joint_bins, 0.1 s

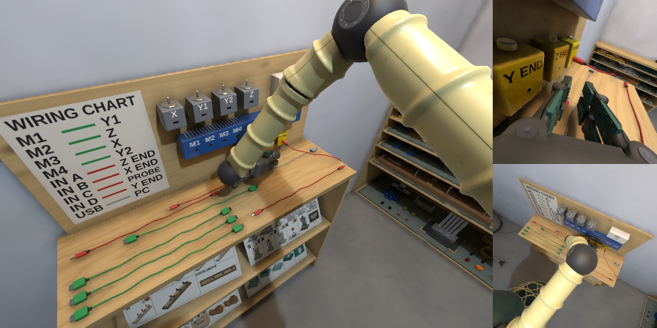R joints 117 13 21 101 73 91 155, 787 -362 853, 24 -92 -30, -97 -25 1, 22. Torso joints 578. Camera 278 96 1387, 64 -42 -64, -55 -84 1

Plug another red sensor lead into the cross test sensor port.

127 128 128 127 128 128 128 50 128
